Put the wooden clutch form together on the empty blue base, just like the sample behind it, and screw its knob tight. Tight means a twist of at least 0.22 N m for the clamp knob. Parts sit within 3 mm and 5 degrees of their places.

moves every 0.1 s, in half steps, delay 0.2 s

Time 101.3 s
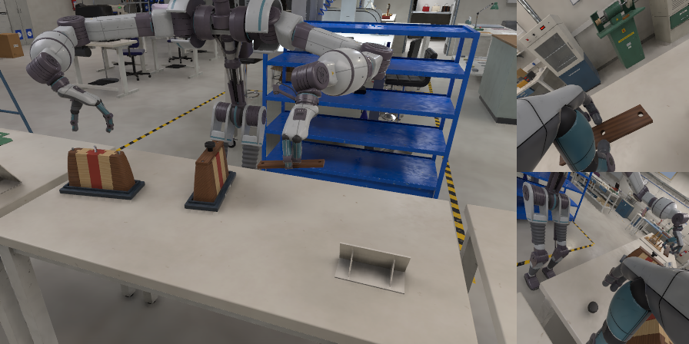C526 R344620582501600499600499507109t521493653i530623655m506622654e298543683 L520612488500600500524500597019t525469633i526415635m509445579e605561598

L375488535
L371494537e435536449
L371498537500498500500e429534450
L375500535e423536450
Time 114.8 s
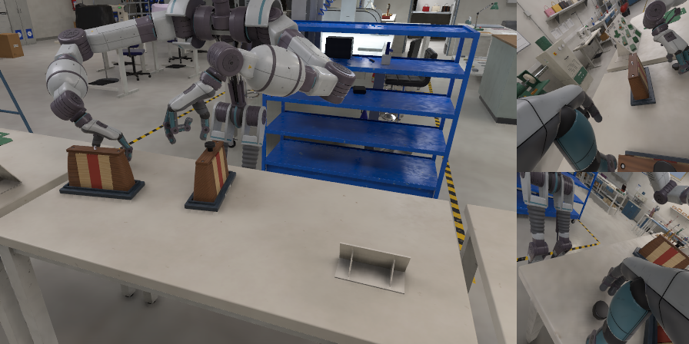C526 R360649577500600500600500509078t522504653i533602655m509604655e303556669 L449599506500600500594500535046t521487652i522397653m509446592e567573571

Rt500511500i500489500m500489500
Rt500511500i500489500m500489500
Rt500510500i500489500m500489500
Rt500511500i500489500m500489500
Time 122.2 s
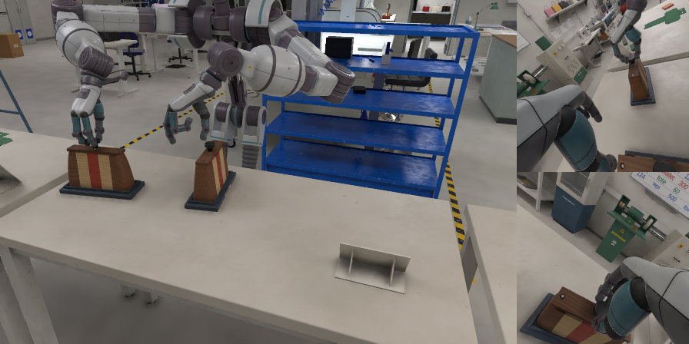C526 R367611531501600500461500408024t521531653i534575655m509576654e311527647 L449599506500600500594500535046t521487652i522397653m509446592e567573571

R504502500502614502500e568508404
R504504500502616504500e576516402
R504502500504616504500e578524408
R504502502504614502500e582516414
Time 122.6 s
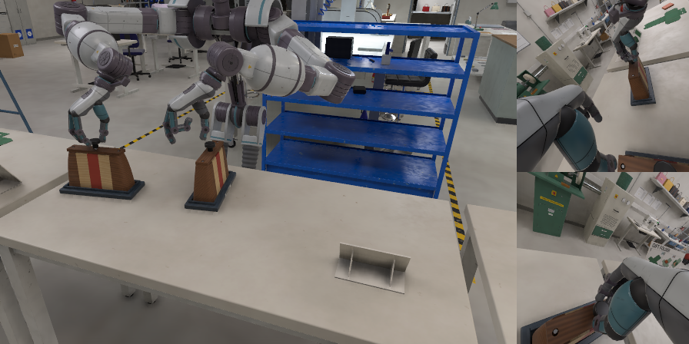C526 R366611530502600498407501462024t522531653i534575655m509576654e323529631 L449599506500600500594500535046t521487652i522397653m509446592e567573571

R504502502504606502500e582484422
R504502500504584502500e573460436
R504502500504558502500e555460455
R502502500504530502500e531478477
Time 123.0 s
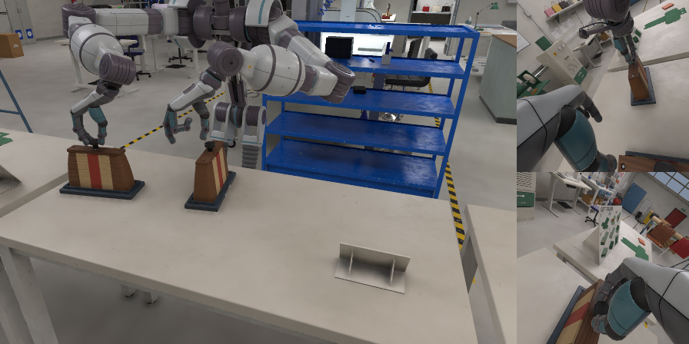C526 R367611531500600499406501533024t522531653i534575655m509575654e337527617 L449599506500600500594500535046t521487652i522397653m509446592e567572571

R502502500502510500500
R500502500
R500502500
R500502500502498500500t502519495i498490497m500492497
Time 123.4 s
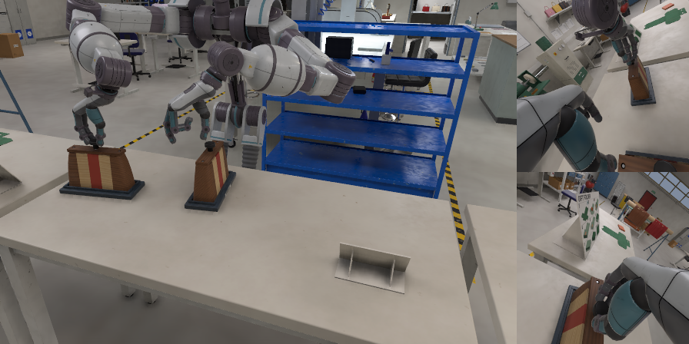C526 R367611531500600499411500545024t522531653i534575655m509575654e341524614 L449599506500600500594500535046t521487652i522397653m509446592e567573571

R502502500502492500500t500504499i500498499m500498499
R502504500500484500500t500499500i500501500m500501500
R502504500500470500500
R500504500500450500500t499499500i499500500m500501500e475480523
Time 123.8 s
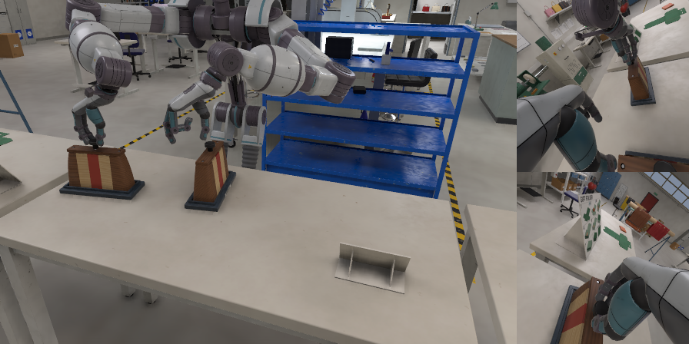C526 R367611531500600500408500540027t523530653i534577655m509577654e340524614 L449599506500600500594500535046t521487652i522397653m509446592e567573571

R498502500500420500500t499499500i499500500e457468543
R500502500500396500500t499496500i500503500m500504500e439466561
R500498502500384498500t499494500i500509499m500511500e428468578
R500502504500382498500t499492500i500515499m500516500e424480586
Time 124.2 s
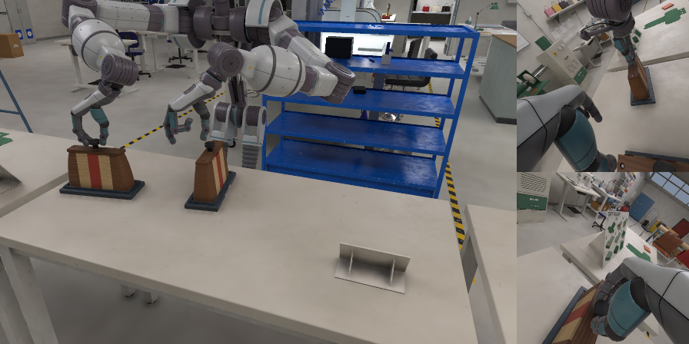C526 R367611530499600501400499490031t522528653i533579655m509579654e333518622 L449599506499600500594501535046t521487652i522397653m509446592e567572571

R500500502498382498500i500515499m500514500e422486594
R500498500498384498500t500498500i500508500m500506500e428494594
R498500502498392496500t500502500i500501500m501500500e438502587
R498498500498400496500t500503500i500497500e452500575
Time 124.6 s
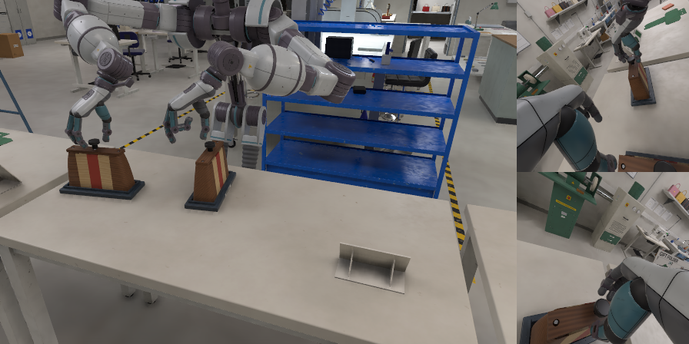C526 R367611531499600502439500421054t521520653i534595654m509595654e319515638 L449599506500600500594500535046t521487652i522397653m509446592e567573571

R498498500498414496500e471486553
R498500502498430496500m500499500e485484532
R498498500498442496500e490486520
R498500500500444498500
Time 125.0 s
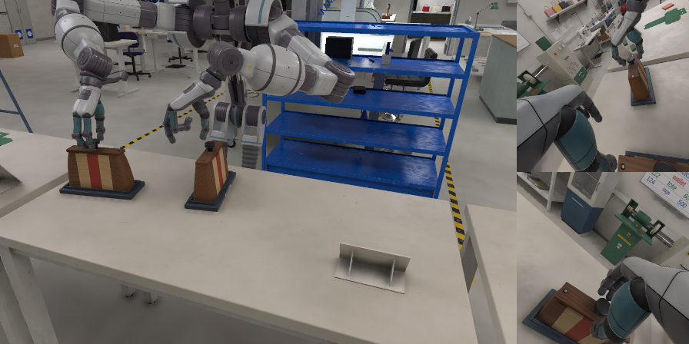C526 R367611531499600501496501400049t521523653i534593654m510593654e313512648 L449599506500600500594500535046t521487652i522397653m509446592e567572571

R498502500500446498500
R496498498500448498500e494510506
R496498498500450498500e492526504
R498500498500452498500e488546504
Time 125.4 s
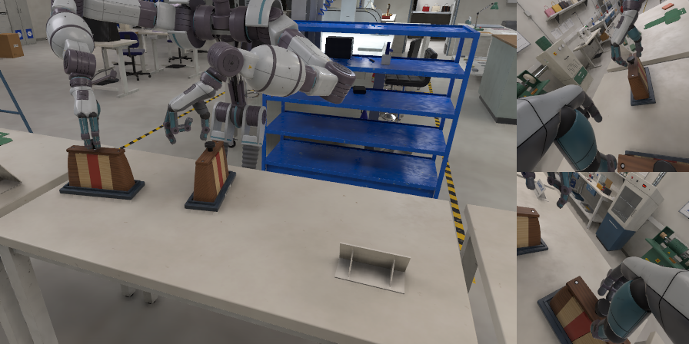C526 R367611531499600501534501406049t521523653i534593654m509592654e312513650 L449599506500600500594500535046t521487652i522397653m509446592e567572571

R500500500500450498500e488562502
R500500500500444498500e494570496
R498498500500436498500e502568486
R498502500500432498500e511562472
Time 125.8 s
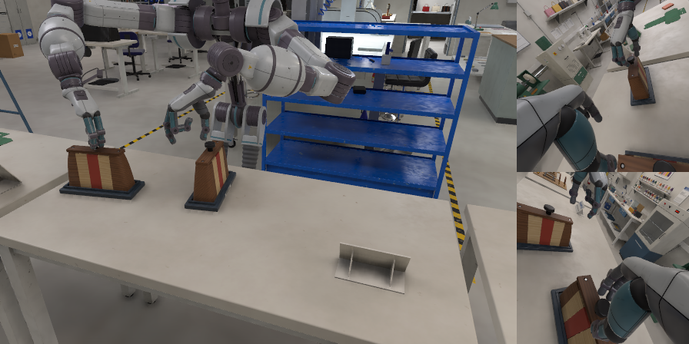C526 R367611531499600500565501424049t521523653i534592654m509592654e310523650 L449599506500600500594500535046t521487652i522397653m509446592e567573571

R500504500502424498500e523556455
R500500498502414500500e541546435
R502500496502402500500e558536417
R502500496502392500500e576526400
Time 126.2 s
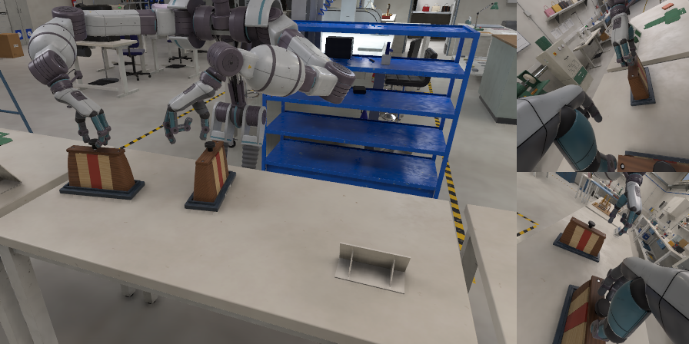C526 R367611531500600499595500468049t521523653i534592654m509592654e314535642 L449599506500600500594500535046t521487652i522397653m509446592e567573571

R502504498504386502500e590518392
R502502498502384504500e598508394
R502500498502384504500e602498404
R500500500502384504500e596490416
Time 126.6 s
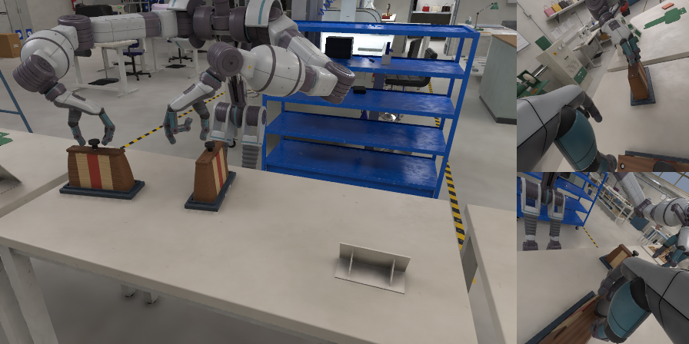C526 R367611531501600498590500544049t521523653i534592654m509592654e330539623 L449599506500600500594500535046t521487652i522397653m509446592e567573571

R500500500504390506500e582486432
R500498500504414506500e557486455
R500498498502442506500e535488475
R498496500500472506500
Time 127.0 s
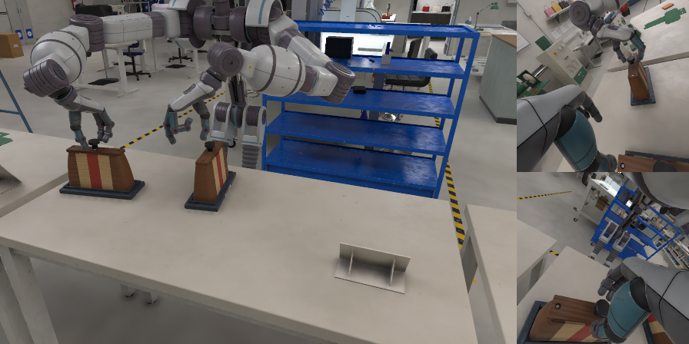C526 R367612531502600499537500593049t521523653i534592654m509592654e345537610 L449599506500600500594500535046t521487652i522397653m509446592e567573571

hold
hold
hold
R500498498500506500500t500502500i500499500m500498500
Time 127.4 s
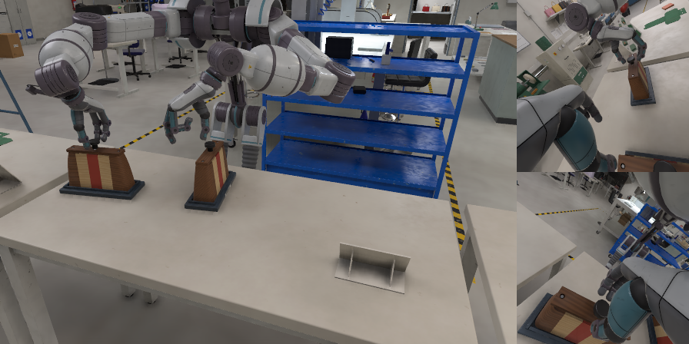C526 R367611531500600500525500597049t521523653i534592654m509592654e347536609 L449599506500600500594500535046t521487652i522397653m509446592e567573571

R500500498502512500500t500506500i500495500m500494500
R500500500500520500500t500509500i500492500m500491500
R500500500500530500500t500511500i500490500m500489500
R498500502500546500500t500511500i500489500m500489500
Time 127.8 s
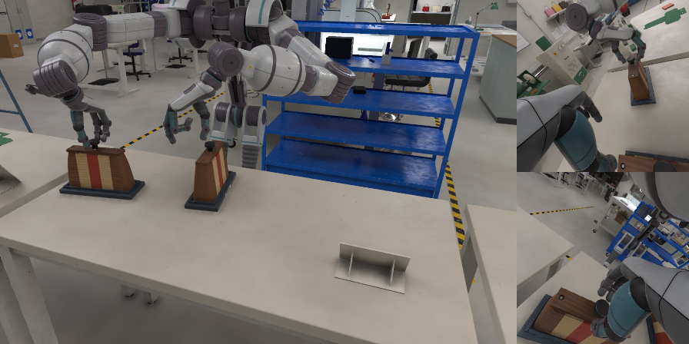C526 R367611531500600500533500595039t522528653i534588654m509587654e346537609 L449599506500600500594500535046t521487652i522397653m509446592e567573571

R498502502500566500500t500499500i500489500m500495500e463508527
R498502502500586500500t501505499i499500500m500498499e441504545
R498504502498600498500t503517495i499498498m499494497e423504564
R498504500498608498500t504528492i498494497m499490495e412506582
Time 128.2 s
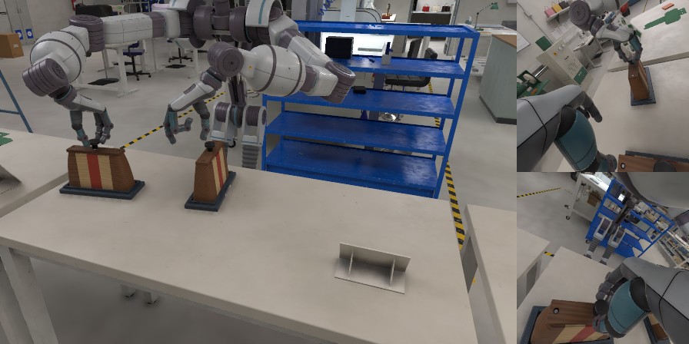C526 R367611531499600500569501572029t520530654i534579655m509580655e339538615 L449599506500600500594500535046t521487652i522397653m509446592e567573571

R498500500498610496500t505530491i499490497m499488495e408500592
R500502502498610496500t504528491i499488497m499486495e410494598
R500500502498608496500e418482602
R500500502496602498500e432474594
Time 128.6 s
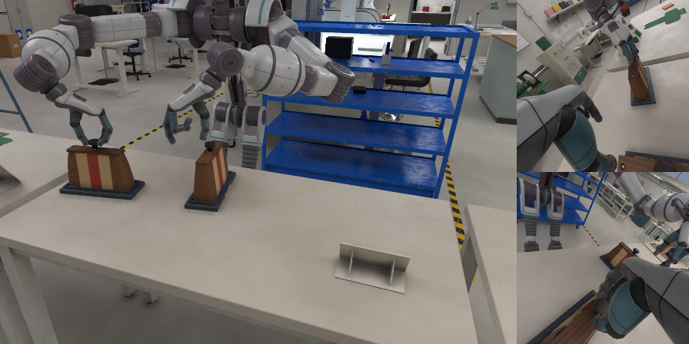C526 R367611530498600501600502504025t521534653i534581654m509580654e323537631 L449599506500600500594500535046t521487652i522397653m509446592e567573571

R500500502496596498500e446464581
R502500502496584498500e461456563
R502500502496572498500e475450545
R502500502498564498500e487440530
